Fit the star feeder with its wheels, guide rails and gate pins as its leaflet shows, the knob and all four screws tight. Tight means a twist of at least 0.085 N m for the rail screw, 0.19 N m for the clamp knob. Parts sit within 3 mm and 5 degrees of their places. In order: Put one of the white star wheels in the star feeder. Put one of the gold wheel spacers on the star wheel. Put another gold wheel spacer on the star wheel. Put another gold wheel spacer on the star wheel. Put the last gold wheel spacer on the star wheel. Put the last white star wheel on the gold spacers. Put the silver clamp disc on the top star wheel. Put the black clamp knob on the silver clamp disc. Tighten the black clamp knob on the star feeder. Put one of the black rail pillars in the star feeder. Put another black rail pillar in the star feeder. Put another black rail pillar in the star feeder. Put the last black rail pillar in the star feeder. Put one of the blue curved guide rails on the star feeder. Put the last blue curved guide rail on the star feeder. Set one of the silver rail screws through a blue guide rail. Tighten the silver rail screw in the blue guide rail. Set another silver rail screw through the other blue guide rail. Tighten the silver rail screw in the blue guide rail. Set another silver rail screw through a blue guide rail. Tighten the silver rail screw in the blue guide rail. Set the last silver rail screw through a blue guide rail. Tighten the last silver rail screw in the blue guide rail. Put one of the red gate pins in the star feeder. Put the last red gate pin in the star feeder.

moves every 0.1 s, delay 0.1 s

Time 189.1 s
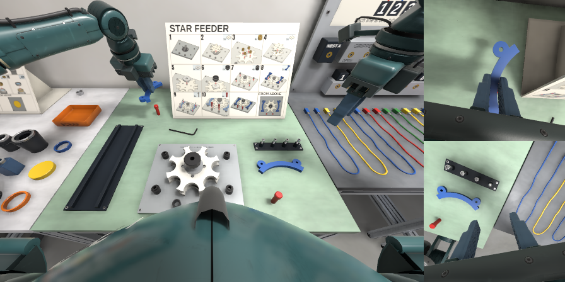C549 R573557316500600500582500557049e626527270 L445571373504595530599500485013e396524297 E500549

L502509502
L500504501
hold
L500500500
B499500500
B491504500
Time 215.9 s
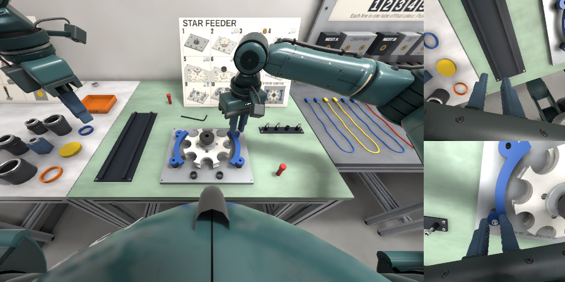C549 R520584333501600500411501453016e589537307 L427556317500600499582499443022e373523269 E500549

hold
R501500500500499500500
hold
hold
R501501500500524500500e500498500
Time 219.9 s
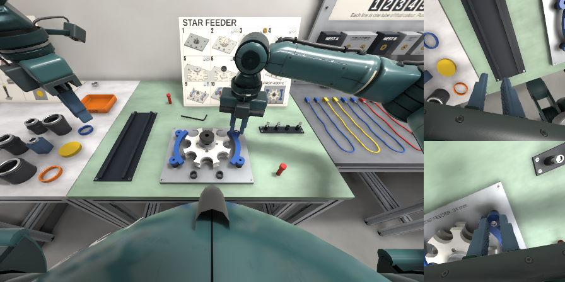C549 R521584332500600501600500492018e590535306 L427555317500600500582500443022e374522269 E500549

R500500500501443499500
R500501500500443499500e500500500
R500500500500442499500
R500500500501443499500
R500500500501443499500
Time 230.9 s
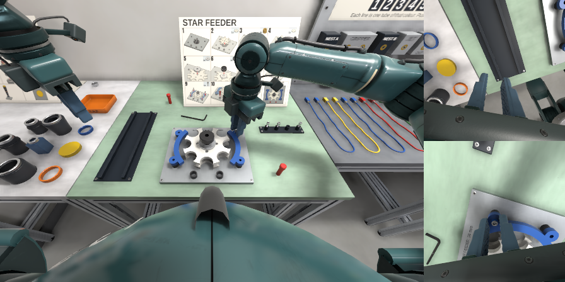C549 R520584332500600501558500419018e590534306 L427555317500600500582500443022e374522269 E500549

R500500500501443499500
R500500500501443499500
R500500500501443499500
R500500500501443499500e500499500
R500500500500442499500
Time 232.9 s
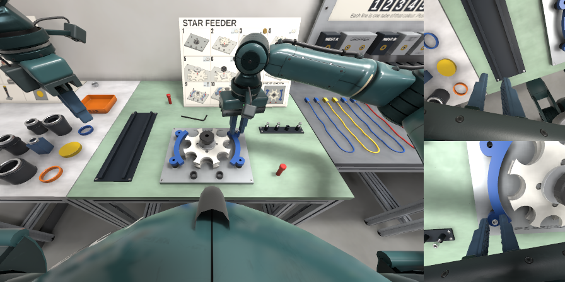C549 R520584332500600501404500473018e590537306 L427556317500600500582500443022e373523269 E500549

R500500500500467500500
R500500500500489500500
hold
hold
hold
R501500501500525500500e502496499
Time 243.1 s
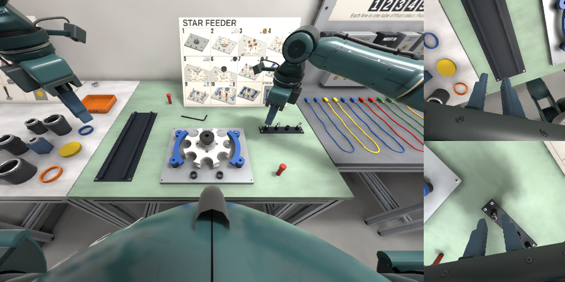C549 R549584344500600500552500586024e606537297 L427556317500600499582500443022e373523269 E500549

R500507499
R500503500
hold
R500500500500500500476
hold
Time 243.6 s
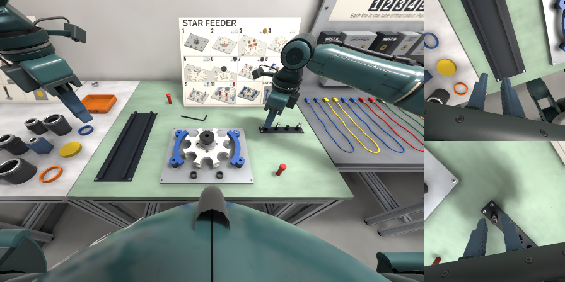C549 R549587343500600500552499585023e606538296 L427556317500600499582500443022e373523269 E500549

hold
hold
hold
hold
R500490500
R498481500
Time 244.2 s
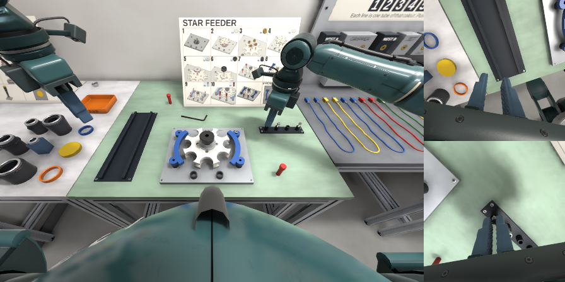C549 R549587343500600500552499586008e606538296 L427556317500600499582500443022e373523269 E500549

R491476499500499500500
R482478497
R466484494499498500500
R452492492499496500500e469492520
R445495492500496500500e465492520
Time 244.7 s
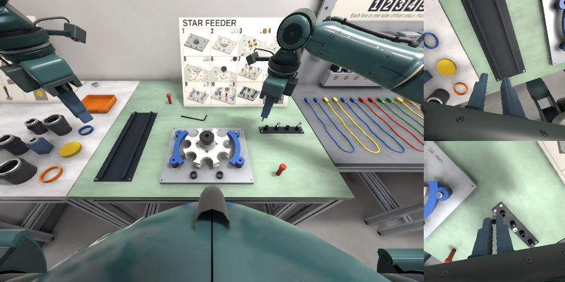C549 R540576342500600500550500586008e600534301 L427556317500600500582500443022e373523269 E500549

R445496491500496500500
R444496490500496500500
R444495491500496501500
R444495491500496501500
R444496491500496501500e451494509
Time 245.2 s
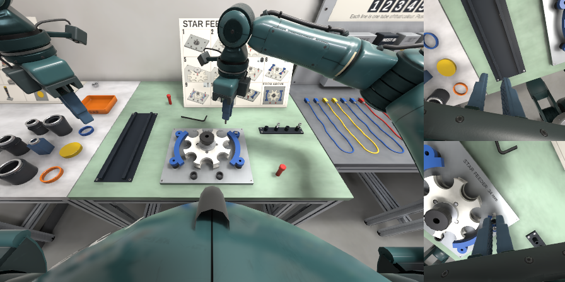C549 R510574338501600500543500590008e577532311 L427556317500600499582500443022e373523269 E500549

R445496491500496501500e452492505
R448497492500496500500 L500500500
R457502493500496500500
R466507495
R481512497500499501500
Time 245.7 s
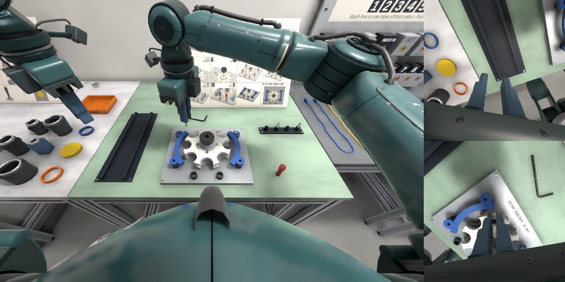C549 R481573334501600499536500593008e551529313 L427556317500600499582500443022e374523269 E500549

R494514499
R499509500
hold
hold
hold
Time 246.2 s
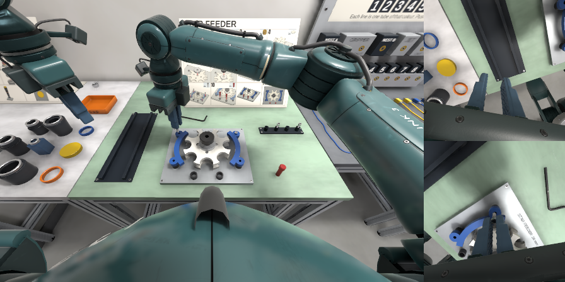C549 R476577333500600499535501594008e547532313 L427556317500600500582500443022e373523269 E500549

R501502500
R502504500
R501504501
R500504501
R500505500
R500506499
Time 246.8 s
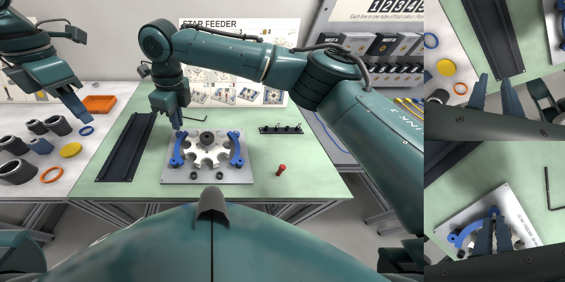C549 R476579333500600499535501594008e547533313 L427556317500600499582499443022e373523269 E500549

R500505500
R500504500
R500505500
R500505500
R501505500
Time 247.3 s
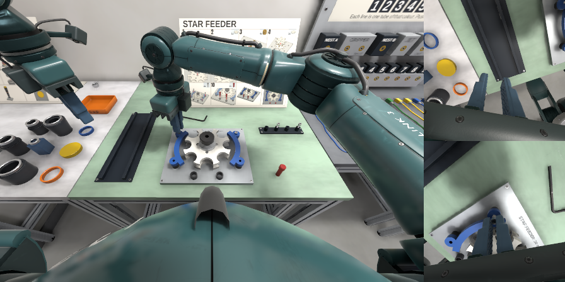C549 R476582333500600499535501594008e547534313 L427556317500600499582500443022e373523269 E500549

R501505500
R500505500
R500504501
R500503501
hold
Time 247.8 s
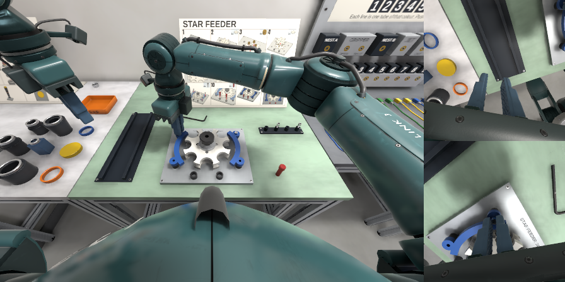C549 R476584333500600499535501594008e548536313 L427556317500600500582500443022e373523269 E500549

hold
R500503501500523500500e501499500
R499503500500547500500
R499503500499555500500
R499503500499556500500e499500500
R499503500499556500500
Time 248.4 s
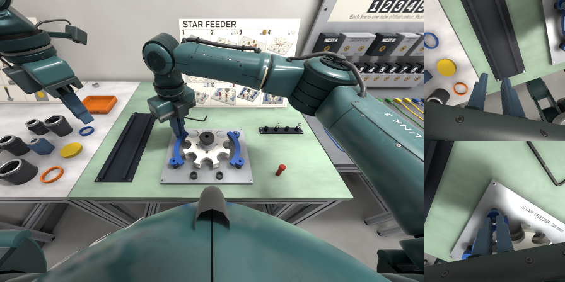C549 R476584333500600500580500561008e548535313 L427556317500600500582500443022e373523269 E500549

R499503500499556500500
R498503501499556501500e499500500
R498503501499556501500
R498503501499557500500
R498503501498556500500e500499499
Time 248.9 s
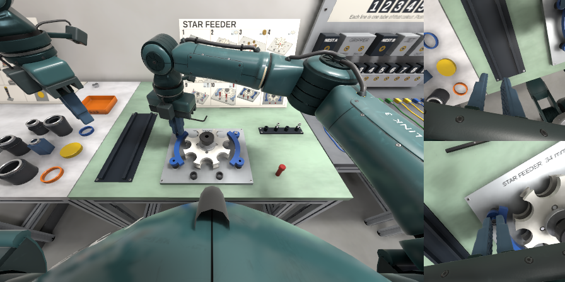C549 R476584333500600500592500460008e547535313 L427556317500600500582500443022e373524269 E500549

R498503501499556501500
R499503501499552501510
R499503501499533500500
R499503501500511500500
hold
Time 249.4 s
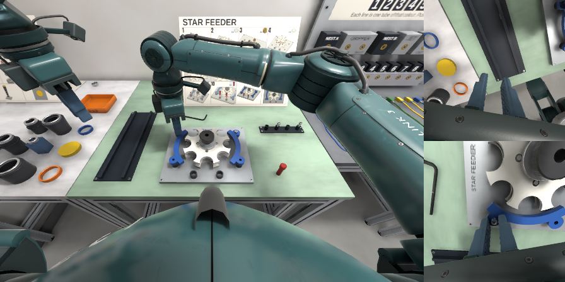C549 R476584333500600499525499403018e547533313 L427555317500600499582500443022e374523269 E500549

R500500500500496500500
R500500500500476500500
R500500500501454500500e502499500
R500499500501445500500
R500500500501443500500
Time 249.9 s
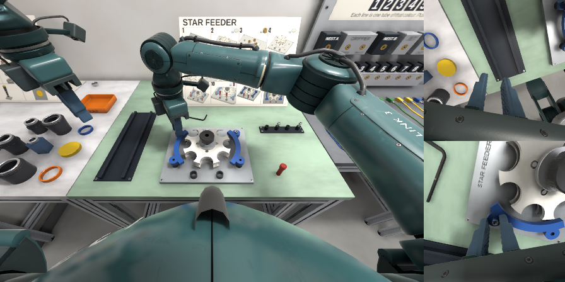C549 R475585333500600500556500417018e547534313 L427556317500600499582499443022e374523269 E500549

R500501500501443500500
R501500500501443500500e501499500
R500499500501443500500
R500499500501442500500
R500500500501443500500e500499500
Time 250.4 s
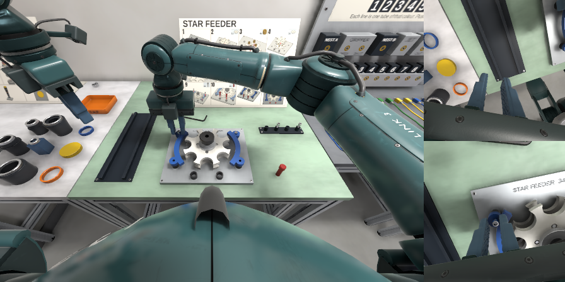C549 R476585333500600500599500512018e547535313 L427556317500600499582499443022e373523269 E500549

R500501500501443500500
R500500500502443500500
R500500500502443500500
R501500500501443499500e499499500
R501500500501443499500
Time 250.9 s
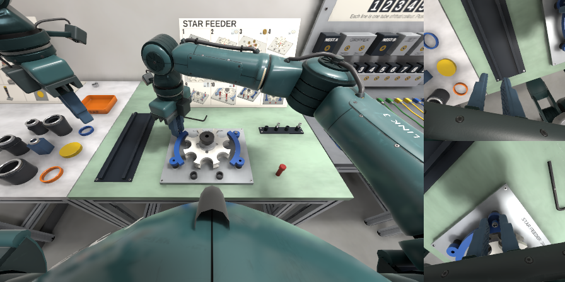C549 R476585333500600500535500594018e547536313 L427556317500600499582500443022e373523269 E500549

R500499500501443500500
R500500500501444500500e501499500
R500500500501443500500
R500500500501444500500
R500500500501443500500e500499500
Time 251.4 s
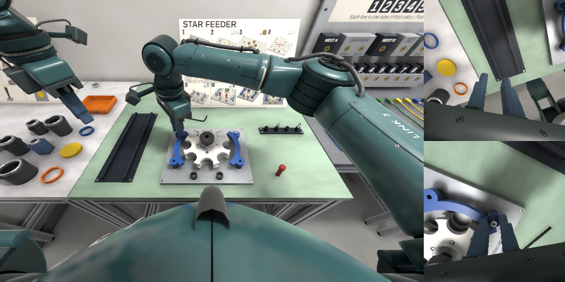C549 R476585333500600500433500575018e547536313 L427556317500600500582500443022e373523269 E500549

R500500500502443499500
R500499501502443500500
R500500500501443500500
R501500500501443499500e500499500
R500500500501448499482
